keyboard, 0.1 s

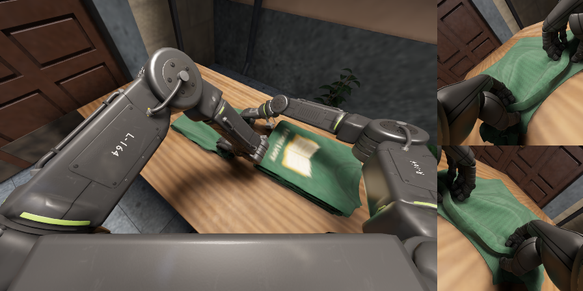R 119 526 466, -16 99 4, -88 -16 45, 20, tips 13 24 104, 18 58 105, 3 57 104, -11 59 102, -23 61 92. L 40 525 346, -4 98 21, 71 18 -68, 19, tips 13 -25 104, 18 -57 105, 3 -57 104, -11 -58 102, -24 -58 92. Base. Head 0 56. Camera 1362, 0 83 56, 100 0 0

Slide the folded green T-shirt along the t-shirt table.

R> a1 x2 thumb 1 7 -1 middle 0 1 0 ring 0 -3 0 little 0 -3 0 L> x1 thumb 1 -4 -2 index 0 2 0 middle 0 1 -1 ring 0 4 0 little 0 5 0
